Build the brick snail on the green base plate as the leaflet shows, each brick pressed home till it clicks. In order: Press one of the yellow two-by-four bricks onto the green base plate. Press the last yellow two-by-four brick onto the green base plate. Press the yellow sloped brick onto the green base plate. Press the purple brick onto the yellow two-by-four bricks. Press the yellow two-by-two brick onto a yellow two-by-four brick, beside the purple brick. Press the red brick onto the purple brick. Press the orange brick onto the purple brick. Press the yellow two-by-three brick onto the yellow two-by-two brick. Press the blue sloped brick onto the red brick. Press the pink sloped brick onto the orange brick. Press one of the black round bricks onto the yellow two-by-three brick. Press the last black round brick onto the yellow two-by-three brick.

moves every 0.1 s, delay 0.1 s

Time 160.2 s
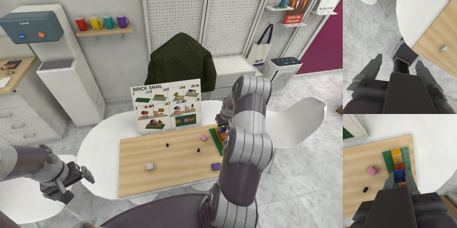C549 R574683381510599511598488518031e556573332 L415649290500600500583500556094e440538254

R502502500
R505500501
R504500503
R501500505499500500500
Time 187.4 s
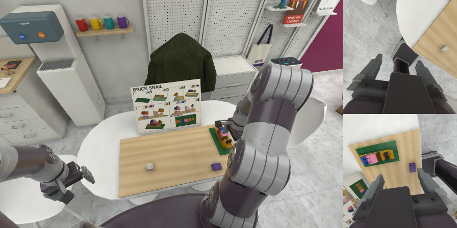C549 R569663345501600501519501402094e553549307 L415650290500600500583500556094e440538254

R491486476
R494491483
R496495490
R497498495
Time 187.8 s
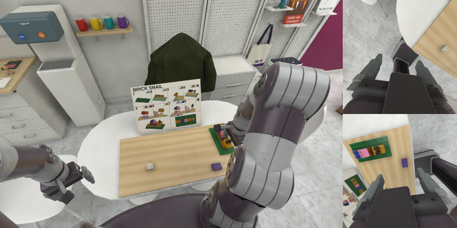C549 R566658338501600501519501402094e550545300 L415649290500600500583500556094e440538254

hold
hold
hold
hold
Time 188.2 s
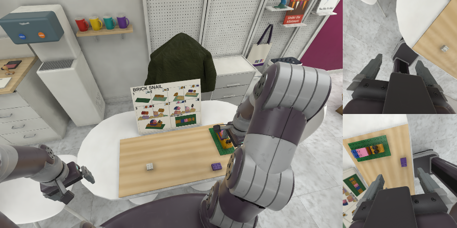C549 R566658338500600500519500402094e550545300 L415649290500600500583500556094e440538254

hold
hold
hold
hold
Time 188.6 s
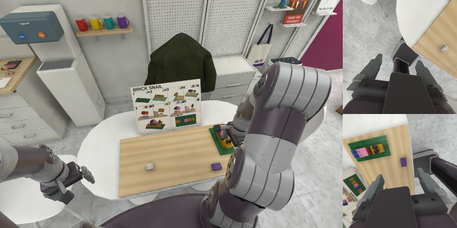C549 R566658338500600500519500402094e550545300 L415649290500600500583500556094e440538254

done
